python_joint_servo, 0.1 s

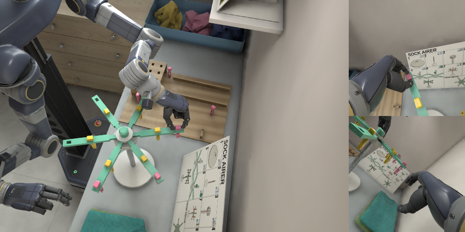R joints 105 18 -10 109 85 -108 -65, 255 -476 1054, 59 -2 -81, 80 21 57, 70, tips 15 4 125, 24 89 126, 6 89 125, -10 40 66, -21 39 60. L joints -17 74 -55 71 18 -99 92, 550 -153 1114, 17 -30 -94, -92 -38 -5, 10, tips 16 -29 125, 15 -65 126, 7 -44 65, -10 -42 58, -21 -41 52. Torso joints 633. Base. Camera 623 -575 1893, -10 50 -86, 97 25 3
right.servo_j([1.835, 0.316, -0.172, 1.902, 1.484, -1.890, -1.130])
right.gripper.move(0.070)
right.move_thumb(0.015, 0.004, 0.125)
right.move_index(0.024, 0.089, 0.126)
right.move_middle(0.006, 0.089, 0.125)
right.move_ring(-0.010, 0.040, 0.066)
right.move_little(-0.021, 0.039, 0.060)
left.servo_j([-0.295, 1.290, -0.962, 1.241, 0.317, -1.725, 1.600])
left.gripper.move(0.010)
left.move_thumb(0.016, -0.029, 0.125)
left.move_index(0.015, -0.065, 0.126)
left.move_middle(0.007, -0.044, 0.065)
left.move_ring(-0.010, -0.042, 0.058)
left.move_little(-0.021, -0.041, 0.052)
torso.move(0.633)
base.move(0.000, 0.000, 0.000)

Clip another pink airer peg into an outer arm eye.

right.gripper.move(0.071)
right.move_ring(-0.010, 0.041, 0.066)
left.gripper.move(0.020)
left.move_thumb(0.016, -0.021, 0.125)
left.move_index(0.015, -0.069, 0.126)
left.move_middle(0.007, -0.043, 0.069)
left.move_ring(-0.010, -0.041, 0.062)
left.move_little(-0.021, -0.040, 0.056)
